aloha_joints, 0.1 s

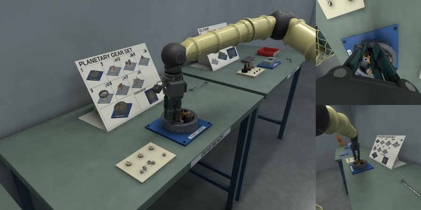R joints 112 33 71 102 107 80 10, 732 -57 83, 0 0 -100, 82 -58 0, 21. Torso joints 538. Base. Camera 292 634 530, 53 -72 -44, -81 -59 0
[1.956, 0.567, 1.241, 1.777, 1.871, 1.399, 0.173, 0.19, 0.538, 0.000, 0.000, 0.000]

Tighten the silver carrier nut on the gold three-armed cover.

[1.923, 0.573, 1.290, 1.799, 1.844, 1.428, -0.254, 0.24, 0.538, 0.000, 0.000, 0.000]
